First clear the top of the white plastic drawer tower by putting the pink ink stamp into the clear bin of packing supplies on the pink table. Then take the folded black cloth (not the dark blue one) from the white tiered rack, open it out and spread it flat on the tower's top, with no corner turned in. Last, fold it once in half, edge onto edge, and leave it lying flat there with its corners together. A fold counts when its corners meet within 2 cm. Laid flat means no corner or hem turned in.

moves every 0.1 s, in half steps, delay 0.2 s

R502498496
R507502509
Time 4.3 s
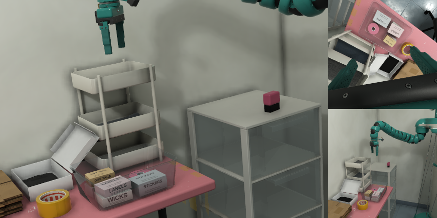C516 R457562632500600500475500403110e511504636

R518508527502504500500
R530516552502506498500
R541524573502508498500
R548532586502508498500
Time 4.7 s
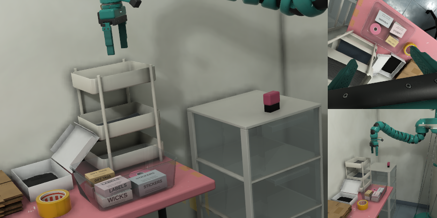C516 R459563636500600501474501404110e512506638

R552534588502510498500
R554532588500510496500
R556530586500510494500
R558530584500510494500
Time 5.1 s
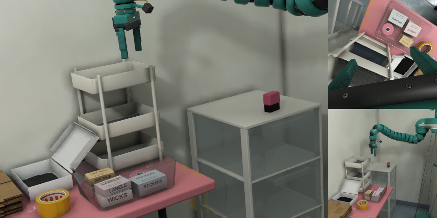C516 R469570654502600502467502405110e521512650

R560532583501508492500
R564532581499508490500
R569532577497510490500
R571532575497510490500
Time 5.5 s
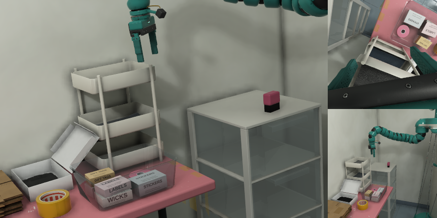C516 R481577673507600501462504408110e529516662

R573532574497510490500
R575532572497510490500
R575532570497510492500e543508549
R577532568496510494500
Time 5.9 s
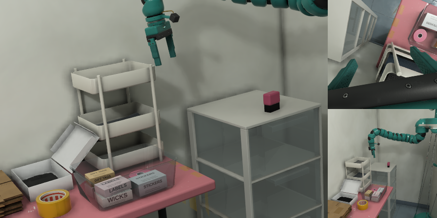C516 R496585690515599498455505411110e537520673

R582532564496510494500
R584532560496508494500
R584532558498510494500
R586532556498510494500
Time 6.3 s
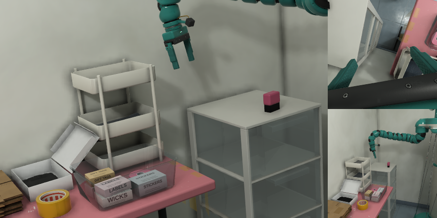C516 R512592705519598493449504414110e547522684

R589534551496510494500
R593534545494510494500
R595534541494510496500
R598532535496510496500
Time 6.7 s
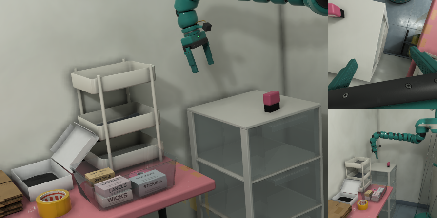C516 R530600717523597489443504418110e558525692

R598532529496510496500
R601534523496508496500
R601534519494510496495
R603532514494510496500
